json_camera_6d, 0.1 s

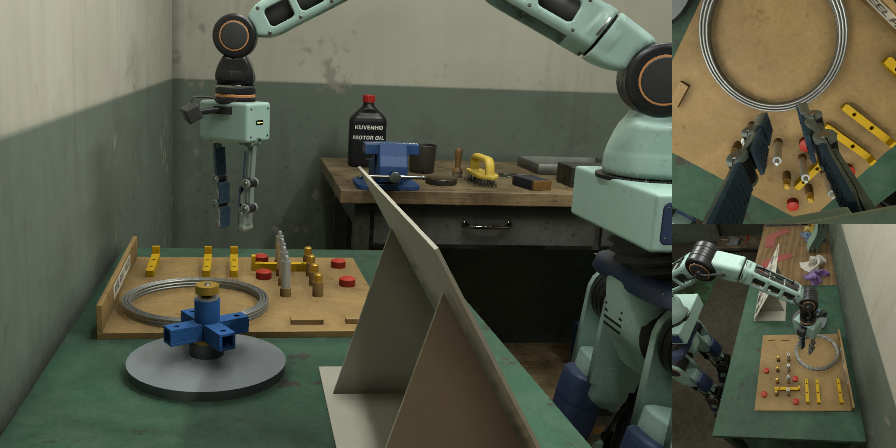R -163 -13 1277, -4 98 21, -85 -14 50, 32. Base. Camera 1249, 4 -98 -21
{"arm": {"position": [-0.163, -0.013, 1.277], "rotation": [-0.518, 0.158, -0.840, -0.854, -0.138, 0.501], "gripper": 0.032}, "base": [0.000, 0.000, 0.000]}

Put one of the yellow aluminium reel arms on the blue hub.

{"arm": {"position": [-0.167, -0.015, 1.312], "rotation": [-0.394, 0.176, -0.902, -0.918, -0.114, 0.379], "gripper": 0.033}, "base": [0.000, 0.000, 0.000]}
